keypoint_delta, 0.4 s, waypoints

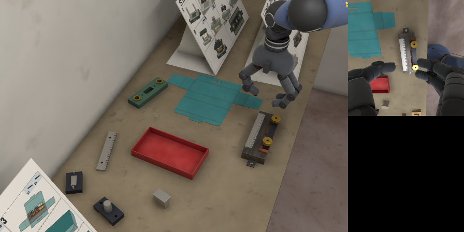R 250 832 937, -1 100 0, 84 1 -54, 46, tips 0 -35 159, 15 33 160, -15 33 160. Base. Camera 987, -1 69 72, 100 1 0

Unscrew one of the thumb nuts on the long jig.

R526508500493500492510499505t500499501i500500500m500500500 B500500500
